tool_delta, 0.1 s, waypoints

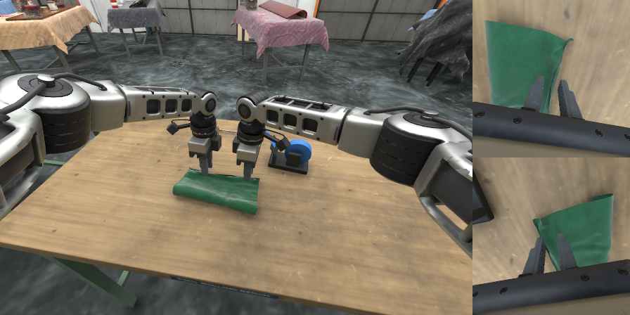R 35 429 396, -1 100 -6, -25 -7 -97, 20. L -90 440 431, -2 99 -11, 25 11 96, 24. Base. Camera 1322, 0 68 73, 100 0 0

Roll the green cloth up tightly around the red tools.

R503511486497500500500 L497489486503500500505 B500500500
